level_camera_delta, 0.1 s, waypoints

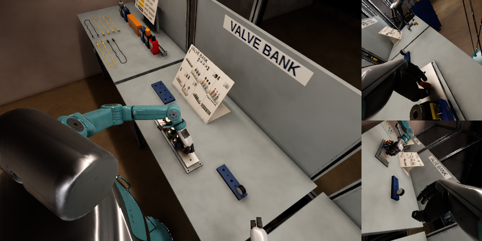R 275 804 120, 35 85 41, 1 -44 90, 30, tips 15 24 125, 24 69 125, 6 69 125. L 25 917 519, -1 100 1, -67 -1 75, 18, tips 15 -30 124, 24 -64 125, 6 -63 124. Base. Camera 977, 0 79 61, 100 0 0

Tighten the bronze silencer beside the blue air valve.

R500500500499501501501t500500500i500500500 L501500499500402499493t500496500i500505500m500502501 B500500500
